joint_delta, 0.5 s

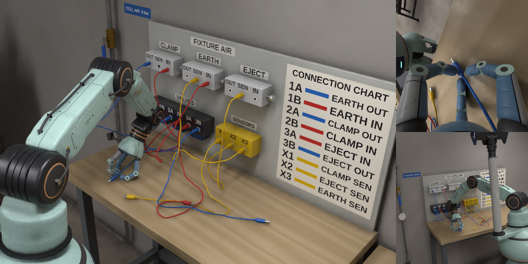R joints -24 61 69 14 79 20, 383 269 9, -63 3 -77, 77 -3 -63, 19, tips 0 -18 133, 15 8 132, -16 8 132. Torso joints 280. Base. Camera -397 -860 880, 64 61 -46, 69 -72 0

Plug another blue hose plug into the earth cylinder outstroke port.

R499504498501500500490t500507500i495498501m505498501 B500500500
